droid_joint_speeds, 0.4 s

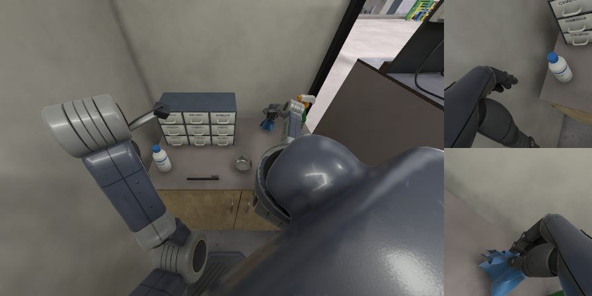R joints 79 46 -19 63 32 -58 -21, 391 -749 82, 20 -16 -97, 72 -64 26, 0, tips 16 40 126, 22 53 126, 3 49 127, -13 47 121, -28 49 109. L joints -65 63 22 99 -54 -116 7, 424 -61 281, 0 0 -100, -100 0 0, 96, tips 15 12 123, 21 -106 124, 4 -106 125, -13 -107 122, -28 -104 102. Torso joints 572. Head -45 48. Camera 88 -59 612, 47 -47 -75, -71 -71 0

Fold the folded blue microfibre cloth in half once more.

[0.03, -0.14, 0.00, 0.07, 0.08, 0.30, -0.09, 1.00, 0.000, 0.000, 0.000, 0.000, 0.000, 0.000, 0.000, 0.000, 0.000, 0.000, 0.000, 0.000, 0.000, 0.000, 0.000, 0.00, 0.00, 0.00, 0.00, 0.00, 0.00, 0.00, 0.00, 0.000, 0.000, 0.000, 0.000, 0.000, 0.000, 0.000, 0.000, 0.000, 0.000, 0.000, 0.000, 0.000, 0.000, 0.000, -0.001, 0.00, 0.00]
